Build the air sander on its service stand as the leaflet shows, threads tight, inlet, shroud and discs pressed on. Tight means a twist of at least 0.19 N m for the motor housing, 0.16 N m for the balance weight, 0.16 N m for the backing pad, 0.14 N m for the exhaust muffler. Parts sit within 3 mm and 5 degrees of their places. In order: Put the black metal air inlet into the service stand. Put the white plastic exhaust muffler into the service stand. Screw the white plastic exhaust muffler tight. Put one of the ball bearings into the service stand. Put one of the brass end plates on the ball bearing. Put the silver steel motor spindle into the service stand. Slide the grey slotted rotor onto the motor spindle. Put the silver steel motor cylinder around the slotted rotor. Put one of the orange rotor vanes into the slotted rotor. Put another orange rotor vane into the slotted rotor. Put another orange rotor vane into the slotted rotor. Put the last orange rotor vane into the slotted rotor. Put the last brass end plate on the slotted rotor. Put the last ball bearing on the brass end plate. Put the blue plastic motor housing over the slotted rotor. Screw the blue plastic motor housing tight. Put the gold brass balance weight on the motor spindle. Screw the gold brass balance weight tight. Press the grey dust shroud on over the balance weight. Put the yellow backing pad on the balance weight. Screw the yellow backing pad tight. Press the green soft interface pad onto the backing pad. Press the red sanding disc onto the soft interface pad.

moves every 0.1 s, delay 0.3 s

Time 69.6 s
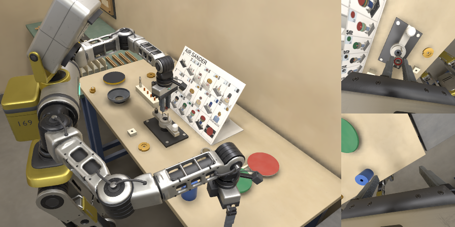C537 R539690387500600500522500403110e472646365 L496697519500600500433500425024e452642575

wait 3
L501508500
L501517500
L501523500
L500525500
L500522500
L500516500
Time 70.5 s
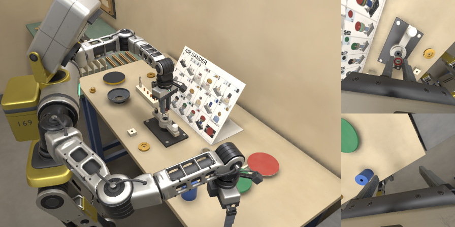C537 R539691387500600500522500403110e471646365 L497701519500600500433500425024e452643575

L500508500
hold
hold
L500500500500500500512
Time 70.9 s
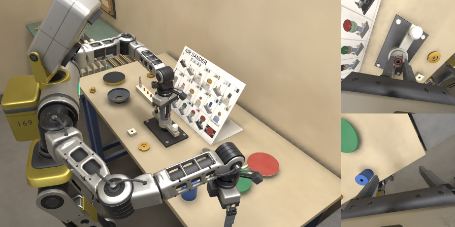C537 R539691387500600500522500403110e472646365 L497710519500600500433500425024e452648575

hold
hold
hold
hold
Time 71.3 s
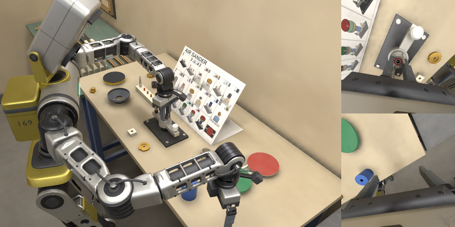C537 R539691387500600500522500403110e471646365 L497710519500600500433500425035e452648575

hold
L500491500500500500539
L500480500
L500469500500499500500e500482502
L499464503500497500500
L497470515500492500500
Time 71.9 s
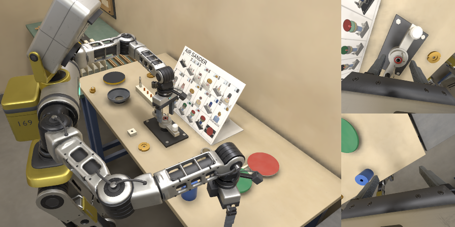C537 R539691387500600500522500403110e471646365 L497708519500600500433500425075e452648575

L494482529500488500500
L492494541500488500500
L490503548500489500500
L489508551500490501500
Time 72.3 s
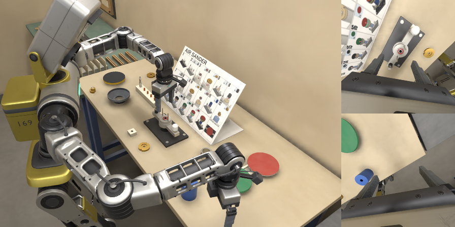C537 R539691387500600500522500403110e472645365 L496695523501600500440500420075e450641577

L490511551500490501500e468502522
L490512551500489500500
L490511551500489500500
L489511551500489500500
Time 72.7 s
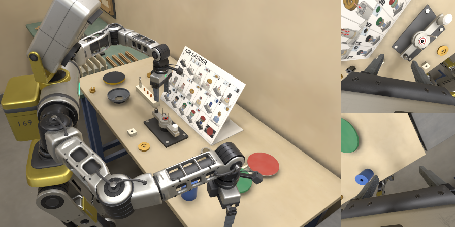C537 R539691387500600500522500403110e471645365 L492696543500600500454500411075e437642588

L490511551501489500500
L490511551501489500500
L490511551500489500500
L490512550500489500500
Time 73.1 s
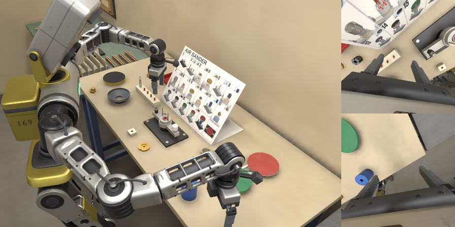C537 R539691387500600500522500403110e471645365 L487702568501600500471500404075e420644597

L490511550500489500500
L490511550501489500500e486498504
L490511551501489500500
L490511551500489500500
